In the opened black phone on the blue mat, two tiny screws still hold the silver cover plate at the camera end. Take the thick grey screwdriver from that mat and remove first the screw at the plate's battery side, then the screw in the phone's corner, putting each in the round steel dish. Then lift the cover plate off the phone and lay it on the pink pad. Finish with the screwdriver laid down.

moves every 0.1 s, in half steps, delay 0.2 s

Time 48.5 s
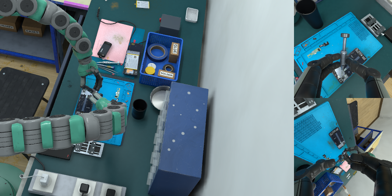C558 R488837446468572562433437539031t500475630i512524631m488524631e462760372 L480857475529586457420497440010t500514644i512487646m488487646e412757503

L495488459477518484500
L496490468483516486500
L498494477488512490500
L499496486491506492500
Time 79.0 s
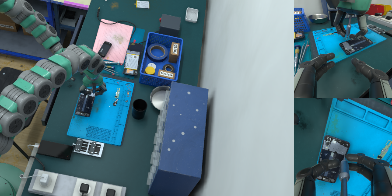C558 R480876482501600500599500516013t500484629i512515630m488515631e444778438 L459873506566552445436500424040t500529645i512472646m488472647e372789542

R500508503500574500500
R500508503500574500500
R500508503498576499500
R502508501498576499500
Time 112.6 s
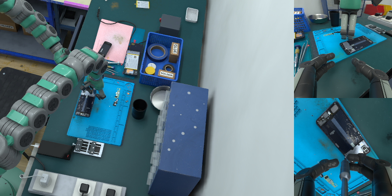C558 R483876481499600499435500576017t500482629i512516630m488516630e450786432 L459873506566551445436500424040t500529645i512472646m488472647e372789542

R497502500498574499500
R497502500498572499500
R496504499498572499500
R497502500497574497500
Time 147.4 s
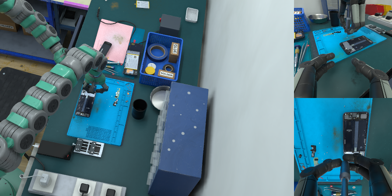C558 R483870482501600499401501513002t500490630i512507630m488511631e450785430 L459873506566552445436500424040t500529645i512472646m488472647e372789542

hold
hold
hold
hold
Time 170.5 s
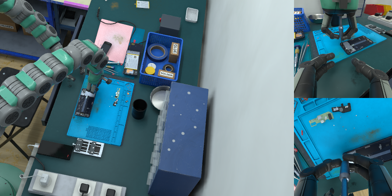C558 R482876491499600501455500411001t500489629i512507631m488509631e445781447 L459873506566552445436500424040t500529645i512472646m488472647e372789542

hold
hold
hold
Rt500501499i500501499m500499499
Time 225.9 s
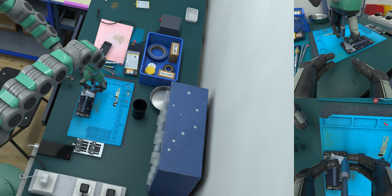C558 R480876489499600499598501480016t500483629i512516631m488516631e445780445 L459873506566552445436500424040t500529645i512472646m488472647e372789542

R503508503498574499500
R505508504498574499500
R505506504500574500500
R505506504500574500500
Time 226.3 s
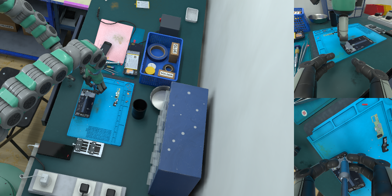C558 R480876490499600499577500436016t500483629i512516631m488516631e445780446 L459873506566551445436500424040t500529645i512472646m488472647e372789542

R503506503498574499500
R506506499498574499500
R504508501500572500500
R506508499501574498500
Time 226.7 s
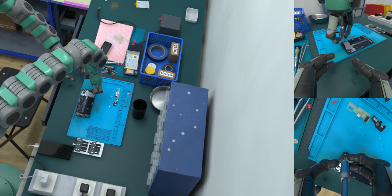C558 R481876490499600499526500403016t500483629i512516631m488516631e444781447 L459873506566551445436500424040t500529645i512472646m488472647e372789542

R506506499498574499500
R504506498498574499500
R504506498500560500500
R503506497500532500500
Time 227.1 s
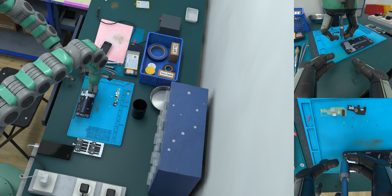C558 R482876491499600500472500404016t500483629i512516631m488516631e444781447 L459873506566552445436500424040t500529645i512472646m488472647e372789542

hold
hold
hold
hold
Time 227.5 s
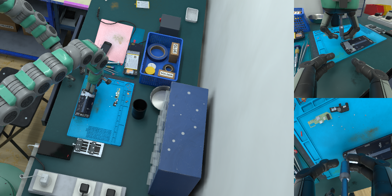C558 R482876490499600500452500412016t500483629i512516631m488516631e444781447 L459873506566551445436500424040t500529645i512472646m488472647e372789542

R503506500
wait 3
Rt500505500i500495500m500495500
hold
Ri500495500m500495500
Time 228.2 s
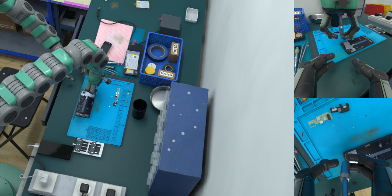C558 R482876491499600500452500412014t500484629i512515631m488515631e444781447 L459873506566551445436500424040t500529645i512472646m488472647e372789542

Rt500503500i500495500m500499500
Rt500503501i500495500m500501500
Rt500503501i500495500
Rt500504500i500495500
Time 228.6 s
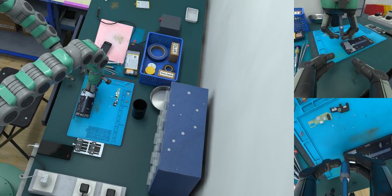C558 R482876491499600500452500412006t500488629i512510631m488512631e444781447 L459873506566552445436500424040t500529645i512472646m488472647e372789542

R501506498t500500499i500499499m500498499
Rt500501498i500499498m500496498
Rt500502497i500499498
R500506497500484500500t500503498i500497499
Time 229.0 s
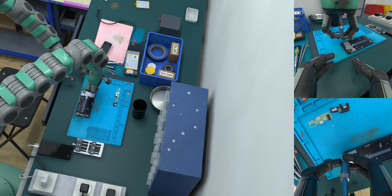C558 R483876491499600500452500412003t500490630i512507631m488513631e444781447 L459873506566552445436500424040t500529645i512472646m488472647e372789542

R498506499500456500500m500497499
R498506499500434500500i500498499
R497506500500424500500
R498506499500424500500t500503498m500497499
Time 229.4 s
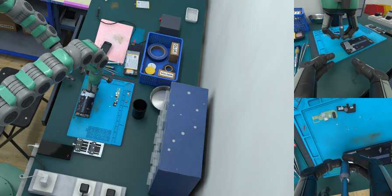C558 R482876491499600500477500403001t500490629i512505631m488512631e444781447 L459873506566552445436500424040t500529645i512472646m488472647e372789542

R497508497501424498500
R497508497501424498500
R498506496500422500500
R500506497500422500500
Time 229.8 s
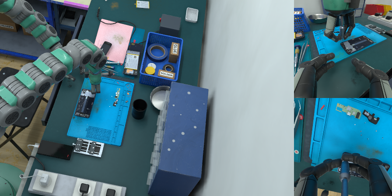C558 R481876490500600500531500405001t500490629i512505631m488511631e444780446 L459873506566552445436500424040t500529645i512472646m488472647e372789542

R501508496502424501500
R498508496502424501500
R499508494500424500500
R501508496500424500500
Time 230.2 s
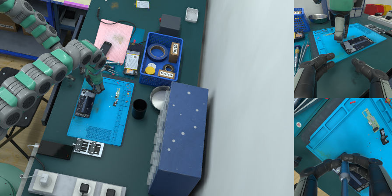C558 R480876490500600501576501436001t500490629i512505630m488511631e444779445 L459873506566551445436500424040t500529645i512472646m488472647e372789542

R502508494500422500500
R501508493500422500500
R502508494500424500500
R502508494500424500500
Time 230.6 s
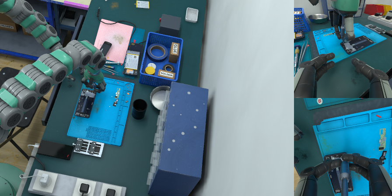C558 R480876489500600501599500485001t500490629i512505630m488511631e444779444 L459873506566551445436500424040t500529645i512472646m488472647e372789542

R502508494500424500500
R505508494500424500500
R505506494500424500500
R504506495500424500500
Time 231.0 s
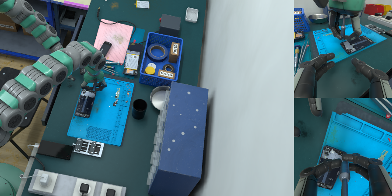C558 R480876488500600501592500539001t500490630i512505630m488511631e445779443 L459873506566551445436500424040t500529645i512472646m488472647e372789542

R505508497500424500500
R505506497500422500500
R505506497500422500500
R507506498500424500500
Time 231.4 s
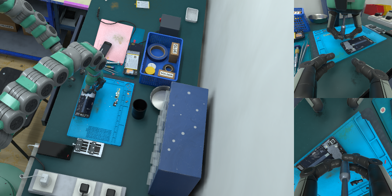C558 R481876488499600501558500582001t500490629i512505631m488511631e446780442 L459873506566552445436500424040t500529645i512472646m488472647e372789542

R507506501500424500500
R507506501500424500500
R506506499500424500500
R506506499500424500500
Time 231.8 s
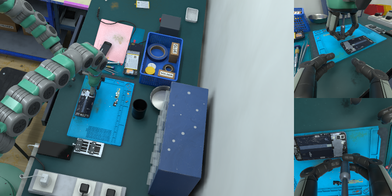C558 R482876488499600500507500600001t500490629i512506631m488510631e448782440 L459873506566552445436500424040t500529645i512472646m488472647e372789542

R504506501502422501500
R505504504502422501500
R505504504501422498500
R503504503501424498500
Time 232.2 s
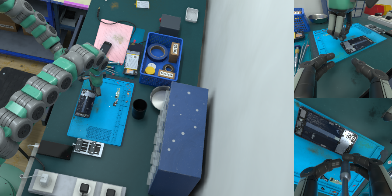C558 R483876487499600500460499592001t500490629i512506631m488510631e449784439 L459873506566552445436500424040t500529645i512472646m488472647e372789542

R502504504502424501500
R502504504502424501500
R502504504502424501500
R502504504502422501500
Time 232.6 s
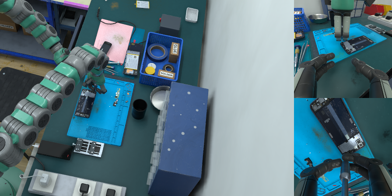C558 R483876488499600500414499551001t500490629i512506631m488510631e453792435 L459873506566552445436500424040t500529645i512472646m488472647e372789542

R502502504502422501500
R499502504501424498500
R499504504501424498500
R500502503500424500500
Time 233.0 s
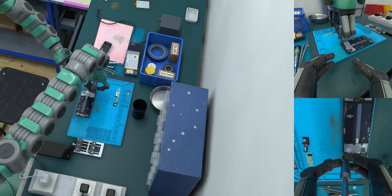C558 R484876489499600500400499498001t500490629i512506631m488511631e454800434 L459873506566552445436500424040t500529645i512472646m488472647e372789542

R497502503502424501500
R497502503502424501500
R497500503500422500500
R497500503500436500500
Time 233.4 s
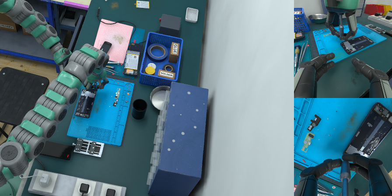C558 R483876490499600500412499453001t500490629i512506631m488511631e455802434 L459873506566552445436500424040t500529645i512472646m488472647e372789542

R500502500500466500500
hold
hold
hold
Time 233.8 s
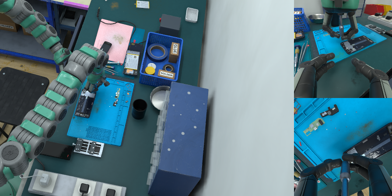C558 R483876490499600500435499424001t500490629i512506631m488511631e454803435 L459873506566552445436500424040t500529645i512472646m488472647e372789542

Ri500497498m500497498
Rt500501499i500500499m500499499
R500500500t500496500i500506500m500502499
Rt500493501i500510500m500505500
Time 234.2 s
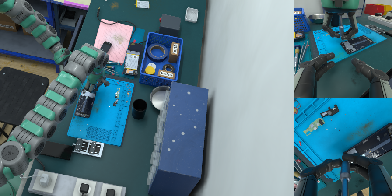C558 R483876490499600500435499424001t500490629i512506631m488511631e454803435 L459873506566552445436500424040t500529645i512472646m488472647e372789542

Rt500493501i500510500m500505500
Rt500495500i500508500m500504500
Rt500498500i500504500
Ri500501500
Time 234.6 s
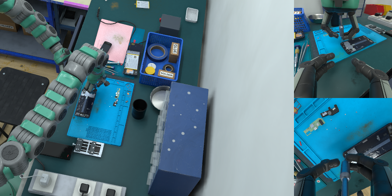C558 R483876490499600500435499424016t500483630i512516631m488516631e454803435 L459873506566552445436500424040t500529645i512472646m488472647e372789542

Ri500499500
hold
Rm500499500
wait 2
R501502498500514500500
R503502497500544500500
R503502497500566500500
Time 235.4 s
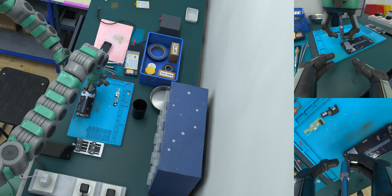C558 R483876490499600500432499427017t500482630i512516631m488516631e454803435 L459873506566552445436500424040t500529645i512472646m488472647e372789542

R503502497500574500500
R503502497498576499500
R503500497498576499500
R501500496500574497500
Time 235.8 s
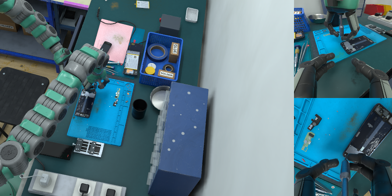C558 R483876489499600500407499463016t500482630i512516631m488516631e455802434 L459873506566552445436500424040t500529645i512472646m488472647e372789542

R501500496501574498500
R498500496500574500500
R500502497500576500500
R498500499498574499500
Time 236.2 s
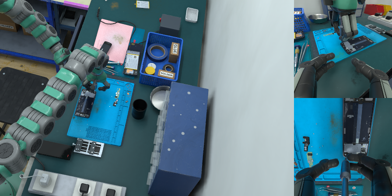C558 R484876488499600500403500524016t500482630i512516631m488516631e454796434 L459873506566551445436500424040t500529645i512472646m488472647e372789542

R498500496498574499500
R498502499498574499500
R495502496498574499500
R497500497498574499500
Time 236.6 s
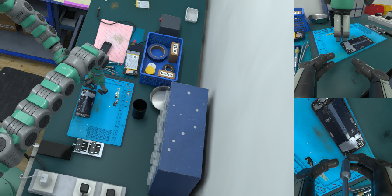C558 R483876488500600500426500567016t500482630i512516631m488516631e452791436 L459873506566551445436500424040t500529645i512472646m488472647e372789542

R496502499500574500500
R496502499500574500500
R497502497498574499500
R497502500498574499500
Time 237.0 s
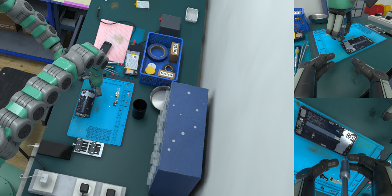C558 R482876487499600500479500598016t500482630i512516631m488516631e449784439 L459873506566551445436500424040t500529645i512472646m488472647e372789542

R497502503498574499500
R496502502497574500500
R494504501497574500500
R497504500498574499500
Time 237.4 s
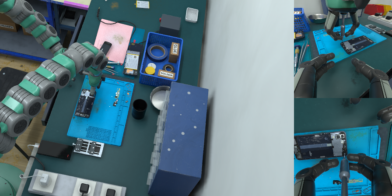C558 R482875488499600500533501594016t500482630i512516631m488516631e447781441 L459873506566552445436500424040t500529645i512472646m488472647e372789542

R496506502498572499500
R499506502498574499500
R497504503498574499500
R497506503497574500500
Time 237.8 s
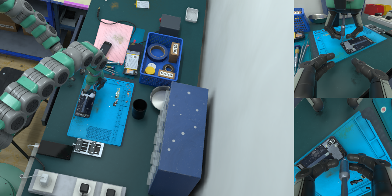C558 R481876488499600500578501563016t500482630i512516631m488516631e446780443 L459873506566551445436500424040t500529645i512472646m488472647e372789542

R500506503497574500500
R499506504498574499500
R499506504498574499500
R500506503500574500500
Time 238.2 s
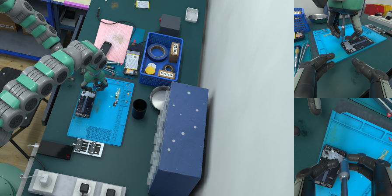C558 R481876488498600499598502519016t500482630i512516631m488516631e446780444 L459873506566552445436500424040t500529645i512472646m488472647e372789542

R502506504500574500500
R503506503498574499500
R502508504498574499500
R503508503498574499500
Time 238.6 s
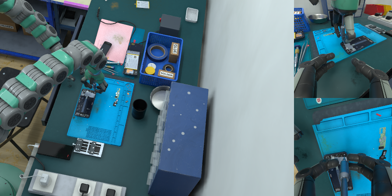C558 R480876489498600500591501458016t500482630i512516631m488516631e445780445 L459873506566552445436500424040t500529645i512472646m488472647e372789542

R503506503498574499500
R505508504498574499500
R505508504500574500500
R504508501500574500500
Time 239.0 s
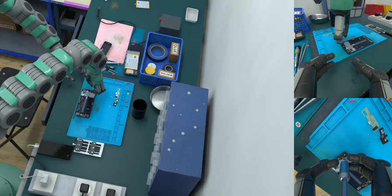C558 R481876490499600500555501417016t500482630i512516631m488516631e445780446 L459873506566552445436500424040t500529645i512472646m488472647e372789542

R504508501498572499500
R506508499498574499500
R506508499498574499500
R506506499498574499500
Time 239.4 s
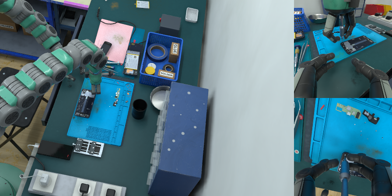C558 R482876490499600500504500400016t500482630i512516631m488516631e444781446 L459873506566552445436500424040t500529645i512472646m488472647e372789542

R506506499500574500500
R504506498500560500500
R501506498498532499500
hold
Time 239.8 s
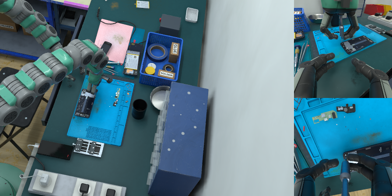C558 R483876490499600501458500409016t500482630i512516631m488516631e444781447 L459873506566551445436500424040t500529645i512472646m488472647e372789542

hold
hold
R503508497
R502506494
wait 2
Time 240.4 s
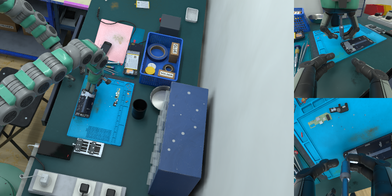C558 R482876490500600500450500413016t500482630i512516631m488516631e444781447 L459873506566551445436500424040t500529645i512472646m488472647e372789542

hold
Rt500505500i500495500m500495500
hold
Rt500505500i500495500m500494500
Rt500504500i500495500m500499500
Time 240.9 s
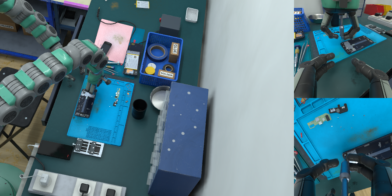C558 R482876490500600500450500413014t500484630i512516631m488515631e444781447 L459873506566552445436500424040t500529645i512472646m488472647e372789542

Rt500503500i500495500m500500499
Rt500504500i500495500
R501508498500486500500t500499499i500497499m500499499
R500506500500458500500t500501498i500499499m500496499
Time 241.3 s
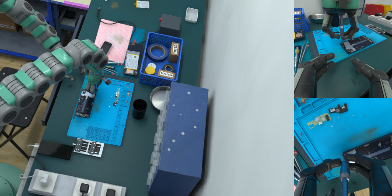C558 R482876490500600500450500413004t500489630i512509631m488512631e444781447 L459873506566552445436500424040t500529645i512472646m488472647e372789542

R498506499500436500500t500502497m500495498
R498508499500428500500i500500499m500496498
R498506499500428500500t500503498i500498498m500496498
R498506499500428500500i500498499
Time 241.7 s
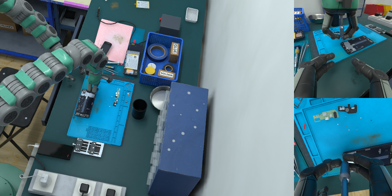C558 R482876490500600500474500403003t500489629i512507631m488511631e444781447 L459873506566552445436500424040t500529645i512472646m488472647e372789542

R497508497500426500500
R497506497500426500500
R500506497500428500500
R500508497500428500500
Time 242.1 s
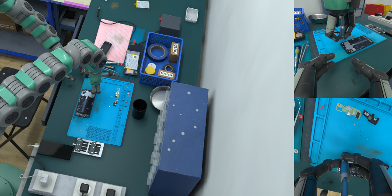C558 R481876490500600500526500403002t500489629i512507630m488510631e444780446 L459873506566552445436500424040t500529645i512472646m488472647e372789542

R498508496500426500500
R499508494500426500500
R499508494499428502500
R499508494499428502500
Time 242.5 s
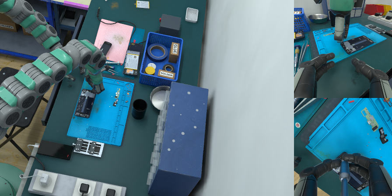C558 R480876490500600500575500434001t500489629i512506630m488510631e444779445 L459873506566551445436500424040t500529645i512472646m488472647e372789542

R499508494500428500500
R501508493500428500500
R501508493500426500500
R504508493499426502500
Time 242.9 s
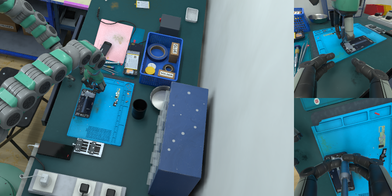C558 R480876489500600500598500480001t500489629i512506630m488510631e444779444 L459873506566551445436500424040t500529645i512472646m488472647e372789542

R502508494499440502500
R501508496499468502500
hold
hold
